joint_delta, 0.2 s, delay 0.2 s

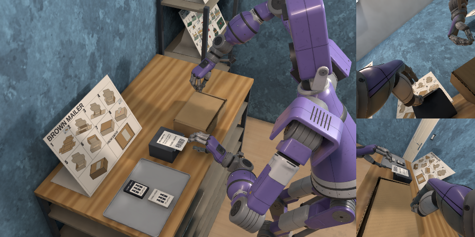R joints -25 147 19 98 20 22 86, 545 -152 976, 6 10 -99, 51 85 12, 0, tips 14 43 123, 21 50 125, 4 49 124, -12 51 121. L joints 47 45 -81 115 -85 -80 108, 460 114 917, 96 -1 -30, -30 3 -95, 39, tips 15 -20 124, 21 -74 125, 4 -74 125, -12 -75 122. Torso joints 433. Base. Camera 67 1130 2067, 30 -66 -68, -91 -41 0

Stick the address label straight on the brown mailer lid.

R476499517448454566505500t507538476i497475486m501489494r500501500 L500477506439486491544501t500500500i501501501m500501500r500500500
